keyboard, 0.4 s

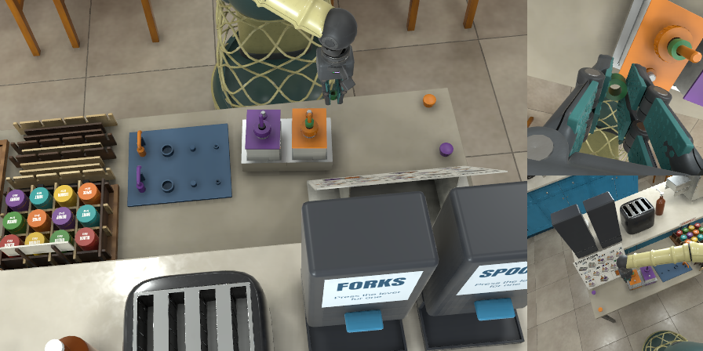R 102 1270 872, 1 100 -1, -100 1 -7, 17. Camera 2289, -5 89 45, 100 5 0

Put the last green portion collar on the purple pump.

> a83 r19 s27 e2 x6
